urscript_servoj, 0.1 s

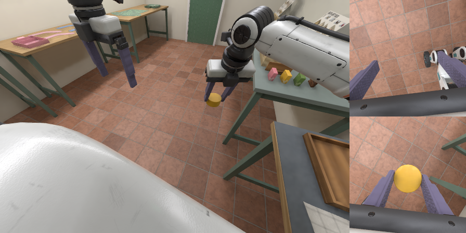R joints 94 1 -83 71 82 -87 41, 542 74 125, 23 12 -97, 47 -88 0, 57. L joints -7 119 22 109 121 -92 27, 364 389 220, 0 0 -100, 0 -100 0, 128. Torso joints 330. Base. Camera 139 37 445, 56 31 -76, 48 -88 0
servoj([1.6447, 0.0239, -1.4417, 1.2316, 1.4226, -1.5212, 0.7197]) # right
rq_move(141) # right
servoj([-0.1304, 2.0745, 0.3822, 1.8982, 2.1165, -1.6088, 0.4708]) # left
rq_move(0) # left
set_torso([0.330])
set_base([0.000, 0.000, 0.0000])

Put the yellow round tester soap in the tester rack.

servoj([1.6476, 0.0278, -1.4408, 1.2461, 1.4212, -1.5232, 0.7299]) # right
rq_move(150) # right
servoj([-0.1164, 2.0672, 0.3787, 1.9070, 2.1139, -1.6146, 0.4755]) # left
set_base([0.032, 0.000, 0.0009])
